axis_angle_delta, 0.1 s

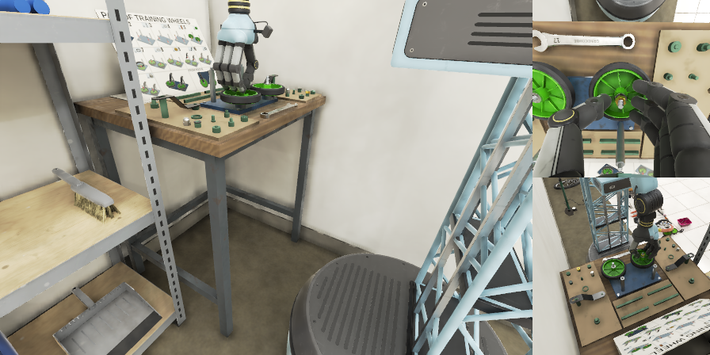R 600 -91 885, 0 0 -100, 9 100 0, 33, tips 0 -29 176, 30 27 178, 0 27 178, -30 27 178. Base. Camera 146 586 1012, 40 -78 -49, -88 -48 3

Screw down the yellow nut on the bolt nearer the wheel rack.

position: -0.1 0.0 0.0; rotation: 0.01 0.01 1.00 28.3; gripper: 3.3; thumb: 0.0 -0.1 0.0; index: 0.0 0.0 0.0; middle: 0.0 0.0 0.0; ring: 0.0 -0.1 0.0
